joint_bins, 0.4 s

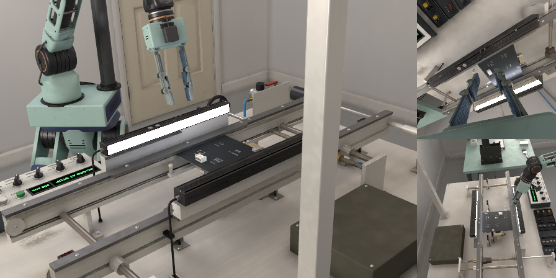R joints -46 30 6 67 -8 64 23, 469 482 273, 27 20 -94, -50 87 4, 40. Torso joints 242. Camera 1721 692 732, -90 -10 -42, -9 99 -4

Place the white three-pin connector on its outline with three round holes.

137 143 135 128 126 94 96 74 128
